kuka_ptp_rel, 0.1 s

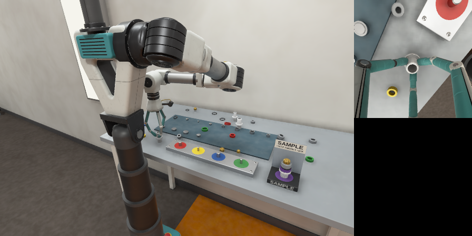R joints 63 19 -92 117 -119 92 103, 268 56 45, 0 0 -100, -100 8 0, 18, tips 0 -17 197, 12 8 198, -12 8 198. Torso joints 505. Base. Camera -466 -507 561, 78 47 -42, 48 -87 -8

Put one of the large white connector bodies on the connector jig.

GRIP(20.2)
